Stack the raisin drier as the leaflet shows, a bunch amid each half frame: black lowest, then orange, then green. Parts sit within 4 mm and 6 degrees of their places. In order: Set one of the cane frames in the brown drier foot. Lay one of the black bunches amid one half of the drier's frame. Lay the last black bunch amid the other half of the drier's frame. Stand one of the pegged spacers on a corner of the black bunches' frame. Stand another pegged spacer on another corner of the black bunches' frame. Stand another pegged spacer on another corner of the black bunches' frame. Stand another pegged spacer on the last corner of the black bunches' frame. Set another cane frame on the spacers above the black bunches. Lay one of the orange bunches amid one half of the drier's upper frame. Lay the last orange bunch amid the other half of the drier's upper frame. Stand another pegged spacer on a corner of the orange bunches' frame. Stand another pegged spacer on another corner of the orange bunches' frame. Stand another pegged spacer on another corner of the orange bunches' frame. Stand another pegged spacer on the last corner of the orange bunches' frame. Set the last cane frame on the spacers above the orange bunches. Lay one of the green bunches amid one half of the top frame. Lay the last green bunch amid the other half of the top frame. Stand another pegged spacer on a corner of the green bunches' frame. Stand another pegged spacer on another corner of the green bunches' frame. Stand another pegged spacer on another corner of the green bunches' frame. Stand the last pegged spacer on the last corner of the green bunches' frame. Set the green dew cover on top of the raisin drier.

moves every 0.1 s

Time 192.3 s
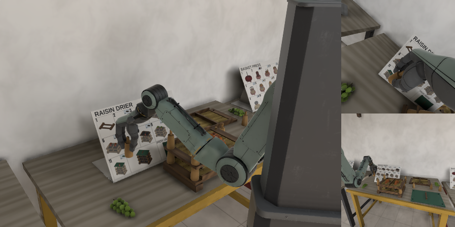C524 R464650509500600501430499571020t520536649i531575650m508576650r487551568e551633448

R554489508499510499500
R555491509499511499500
R555492510500511498500
R555493510500511498500t502514497r500501499
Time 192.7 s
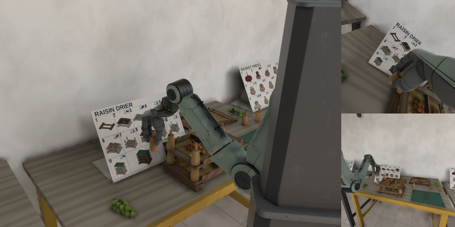C524 R487646513500600501442499581020t520536649i531575650m508576650r487551568e562637444

R555494512499511499500
R555496514499511499500
R554497515500511499500
R553497517500511499500
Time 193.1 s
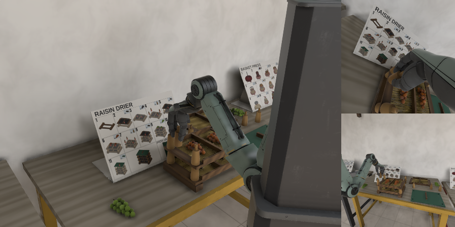C524 R511643519500600500456500590020t520536649i531575650m508576650r487552567e571639440

R553498518500511498500
R552500519500511498500
R551501520500511499500
R552501520500511499500
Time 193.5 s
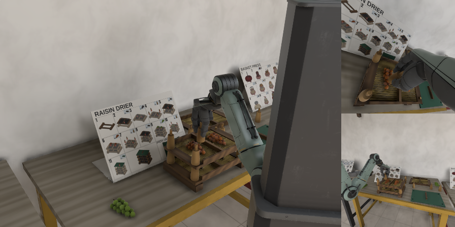C524 R533643527501600500471500596020t520536649i531575650m508576650r487552567e576639439

R552502521500510499500
R551503522500510499500
R550505524500511499500
R551506526501511499500
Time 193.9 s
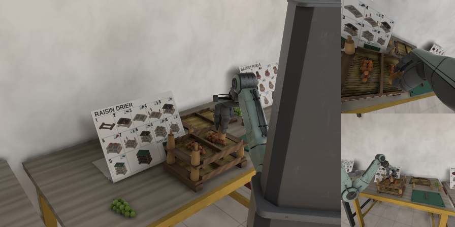C524 R555644536500600499486501599020t520536649i531575650m508576650r487552567e579639441

R549508525501511499500
R545509522500509499500
R535509517500507499500
R522510511501505499500
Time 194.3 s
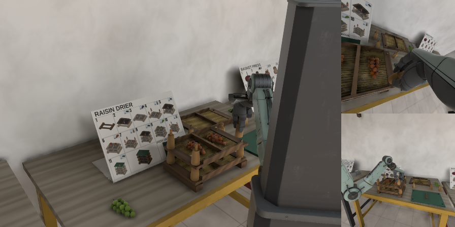C524 R574648546500600499499501600020t520536649i531575650m508576650r487552567e581638445

R510510505501503499500
R504508501t503514496m499494498
R501505500
R500503500500500499500
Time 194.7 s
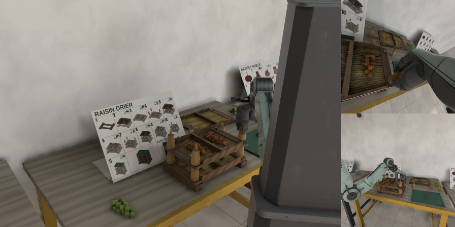C524 R577651547501600500502500600019t520537649i531575651m508576650r487552567e582639444

hold
hold
hold
R500500500
R499502500
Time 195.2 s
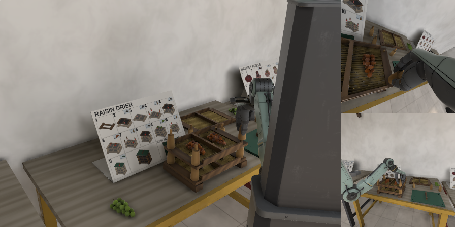C524 R577651547502600500501500600019t521537649i531575651m507576650r487552567e582639444

R499504500
R500505500
R500505500
R500505500
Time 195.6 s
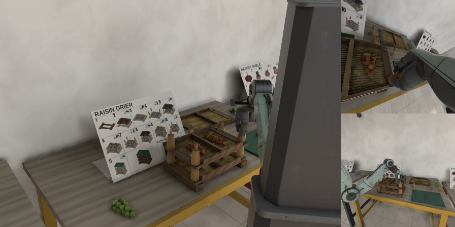C524 R576653547502600500501500600019t521537649i531575651m507576650r487552567e582639443

R500506500
R500506500
R500506500t501513496i498491497
hold
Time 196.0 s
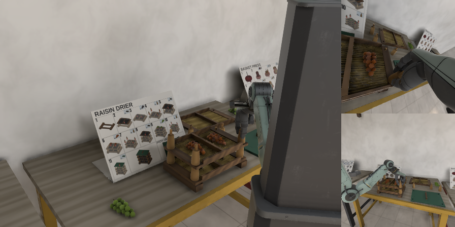C524 R576656547502600500501500600019t521536649i531575650m507575650r487552567e582639442

hold
Rt501513497i499493498m501496499
Rt500506499i500497499m500498500
Rt501500500i500501500m499500500
R499501500t500499500m500501500
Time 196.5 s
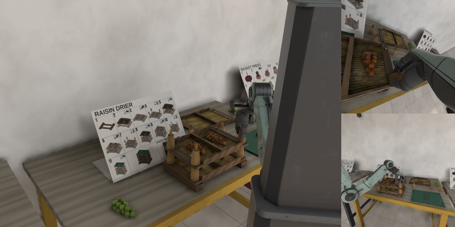C524 R577656547502600500502500600022t520535649i531576650m507576650r487552567e582639442

Ri500501500
R500501499500500501500t500499500i500501500m500501500
Rt500499500i500502500m500502500
R500498500t500495500i500506500m500506500r500499502
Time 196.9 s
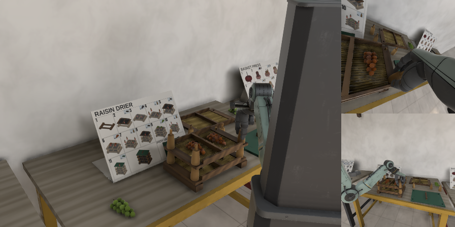C524 R576656547501600500502500600025t520533649i531577650m507578650r487552567e582639441

R499488501t500493500i500508500m500509500r500498506
R499477502t500495500m500506500r500497509
R499466507500501500500m501502500r500498508
R499459514500502500500r500499506
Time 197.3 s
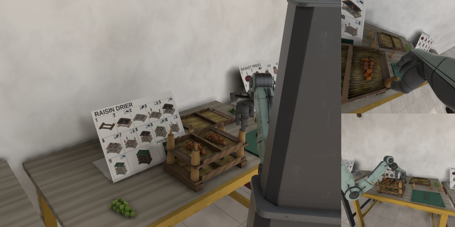C524 R576644549501600500503500600038t520528649i531585650m508585650r487548577e582638447

R496470528499503500500t499500500
R494487540499505500500r500500502
R492505546500506499500
R492517547501506499500
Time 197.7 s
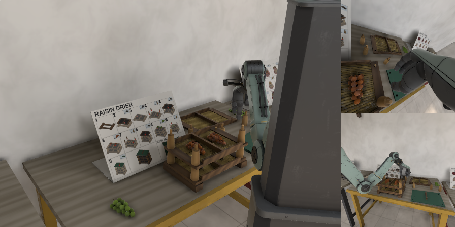C524 R573641567501600499510501599038t519527649i531585650m508585650r487548579e580633464

R492523546501506500500
R492524546501506500500
R493525546501506500500
R493526546502505500500
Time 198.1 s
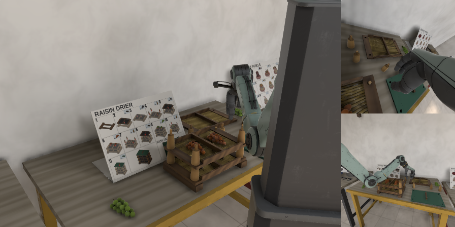C524 R570652587501600498519502598038t519528649i531585650m508585650r487548579e578627477

R493525544502505500500
R493524541502505500500
R493524537502505500500
R494526532502504500500
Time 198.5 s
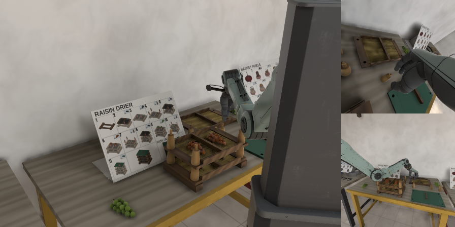C524 R567662605501600498526502597038t519528649i531585650m508585650r487548579e575618489

R496522521502503500500
R498516508
R500509501
R500504499
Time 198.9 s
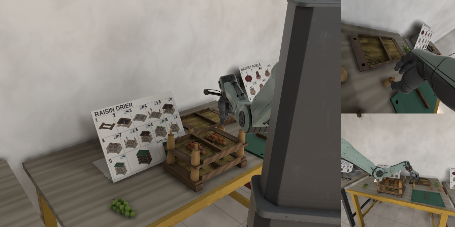C524 R566668609501600499528501596038t519528649i531585650m508585650r487548579e574614493

hold
hold
hold
hold
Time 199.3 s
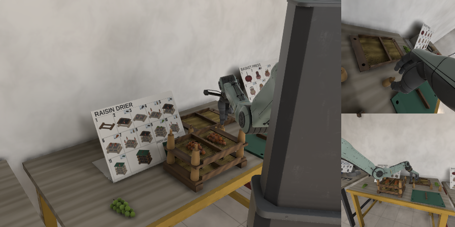C524 R566668609501600500528500596038t519528649i531585650m508585650r487548579e574615493

R500511500
R500522500
R500528501
R500527501
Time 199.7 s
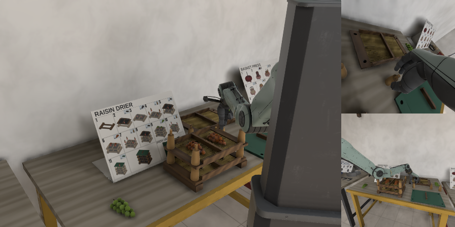C524 R566678609501600499528501596038t519528649i531585650m508585650r487548579e574614494

R500522500
R500515500
R500509500
R500505500
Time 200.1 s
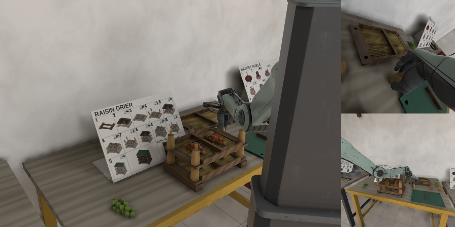C524 R566684609501600499528500596038t519528649i531585650m508585650r487548579e574613494

hold
hold
hold
Rt500505500i500495500m500496500
Rt500507500i500493500m500494500
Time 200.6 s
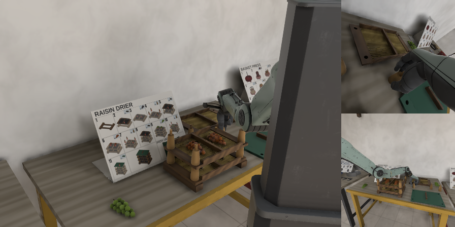C524 R566684609501600500528500596033t519530649i531582650m508583650r487548579e574614494

Ri500493500
Rt500506500i500493500m500494500
Rt500505500i500493500m500494500
Rt500501500i500493500m500499500
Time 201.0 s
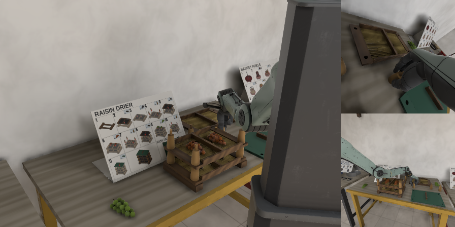C524 R566684609501600500528500596022t519534650i531574651m508577651r487548579e574614494

Rt500505499i499498499m500498499
Rt501511497i499497498m499496498r500500498
Rt501512497r500500496
Rm500495498
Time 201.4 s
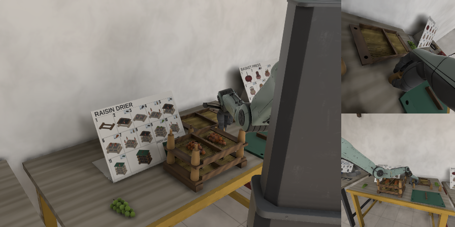C524 R566684609501600500528500596020t519536649i531574650m508577650r487548576e574614494

Ri499496499r500500496
R500495500r500500497
R500485500t501509497r500500497
R498475496500501500500r500501497
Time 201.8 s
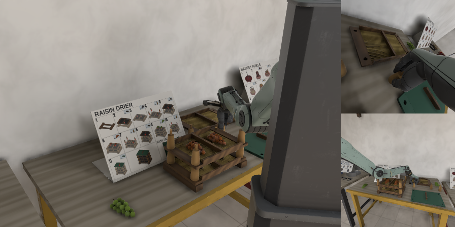C524 R566680609501600500528500596020t520536649i531574650m508577650r487548572e574614494

R495467488500503500500
R492464480499504500500t501510498m500494498r500501497
R489463475499506500500t501512497i499495498r500501497
R486465471499507500500t501513497i499494498m499493497
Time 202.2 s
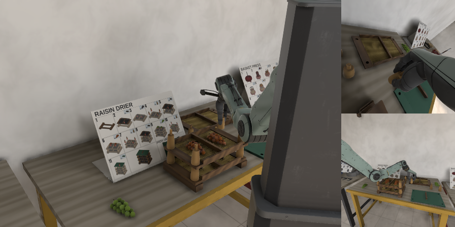C524 R562664600500600500535500594020t520536649i531574650m508577650r487550569e572620487

R486466469499508499500r500502498
R485467468499508499500
R485467466499508500500
R486472467498507500500
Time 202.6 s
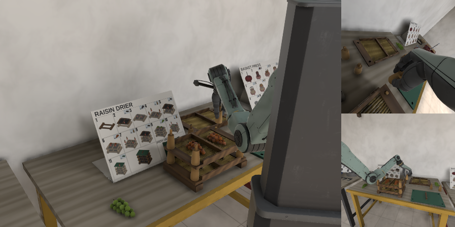C524 R556649586501600501546499589020t520536649i531574650m507577650r487552567e568624479

R488484471498506500500
R491497478498505500500
R495508488
R497513496499501500500
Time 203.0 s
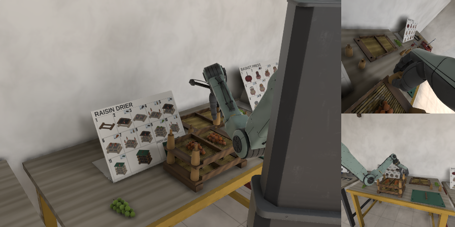C524 R553649578501600499551500586020t520536649i531574650m507577650r487552567e566627474

R499510500
R500505500
hold
Rt500513497
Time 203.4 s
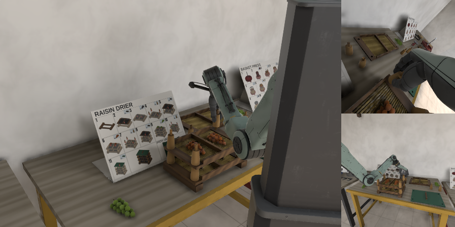C524 R552651578500600499551501586020t520536649i531574650m507577650r487552567e567627473

R501500500
hold
R500500500
hold
R500501499
R500503499
